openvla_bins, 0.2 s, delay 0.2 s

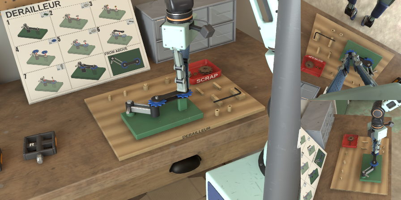R 88 -46 1105, 9 84 54, -41 52 -75, 10. Base. Camera 1555, -9 -84 -53

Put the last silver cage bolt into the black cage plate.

128 128 128 120 52 79 39 128 128 128
